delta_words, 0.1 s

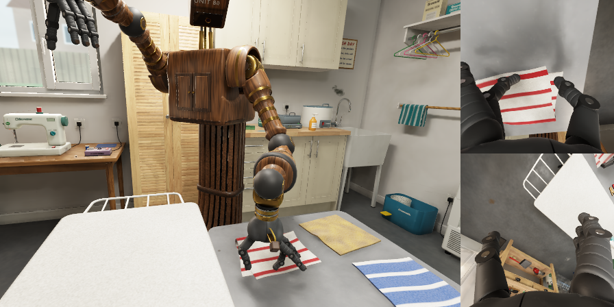R -404 -114 628, 0 100 0, 88 0 -47, 126, tips 0 -75 145, 23 74 147, 0 74 147, -23 74 147. L 100 443 545, 0 100 1, -100 0 -3, 57, tips 0 38 145, 23 -103 129, 0 -37 146, -23 -102 129. Camera 1220, 1 24 97, 100 -3 0

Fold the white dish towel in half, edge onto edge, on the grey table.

R right 0 L left 11 down 12 near 3 cw 1t500500500i500500500m500500500r500500500
